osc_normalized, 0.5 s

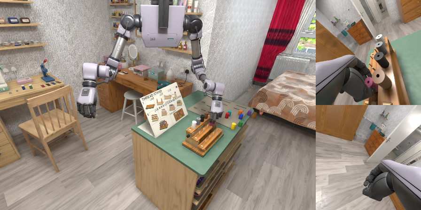R 530 -409 1057, 0 0 -100, 99 -14 0, 3, tips 15 37 125, 21 56 125, 5 55 125, -12 57 122, -30 57 109. L 383 314 874, 2 0 -100, -94 35 -2, 23, tips 15 -27 124, 22 -65 125, 5 -65 125, -12 -41 59, -27 -39 53. Base. Camera 1251 -177 1510, -86 11 -49, 12 99 2

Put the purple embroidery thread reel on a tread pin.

[0.000, 0.000, 0.000, 0.000, 0.000, 0.000, 0.92, 0.000, 0.000, 0.000, 0.000, 0.000, 0.000, 0.000, 0.000, 0.000, 0.000, 0.000, 0.000, 0.000, 0.000, 0.000, 0.000, 0.000, 0.000, 0.000, 0.000, 0.000, 0.32, -0.001, 0.026, 0.001, 0.001, -0.030, 0.001, 0.000, -0.031, 0.001, 0.000, 0.007, 0.022, -0.001, 0.008, 0.018, 0.000, 0.000, 0.000]
